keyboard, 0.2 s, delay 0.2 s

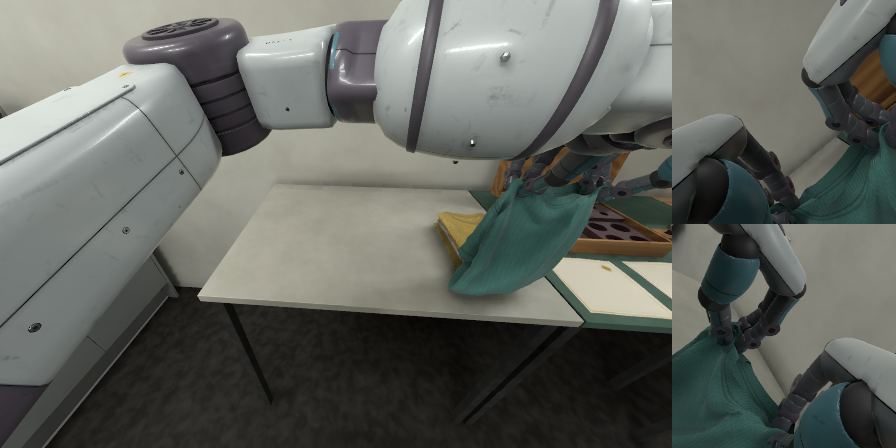R 476 179 361, 2 94 34, -54 -27 80, 0, tips 27 52 152, 30 73 154, 5 57 153. L 339 176 370, 2 94 35, -22 34 -91, 0, tips 22 -51 151, 32 -70 155, 6 -67 154. Base. Head 3 35. Camera 443, 0 58 82, 100 0 0

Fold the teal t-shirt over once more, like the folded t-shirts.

-
